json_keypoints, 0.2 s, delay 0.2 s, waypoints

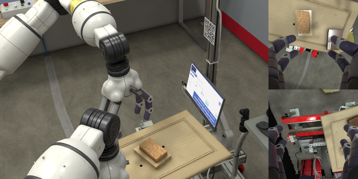R 675 -80 193, 0 0 -100, -35 94 0, 202, tips 29 -117 235, 29 116 235, -29 116 235, -29 -116 235. L 673 270 211, 6 -6 -100, -68 -73 0, 116, tips 29 71 234, 29 -71 234, -29 -71 234, -29 71 234. Camera 900 -724 1180, -15 77 -62, 99 13 -8
{"right": {"points": [675.0, -80.2, 313.5, 713.5, -184.1, 193.5, 636.6, 23.8, 193.5], "thumb": [29.5, -116.6, 234.6], "index": [29.5, 116.4, 234.7], "middle": [-29.5, 116.4, 234.7], "ring": [-29.5, -116.4, 234.7]}, "left": {"points": [665.4, 276.6, 330.4, 626.7, 219.9, 210.7, 719.2, 319.9, 211.0], "thumb": [29.5, 70.8, 234.0], "index": [29.5, -71.1, 234.5], "middle": [-29.5, -70.7, 234.3], "ring": [-29.5, 70.5, 234.2]}}

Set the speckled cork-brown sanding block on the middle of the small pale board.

{"done": true}
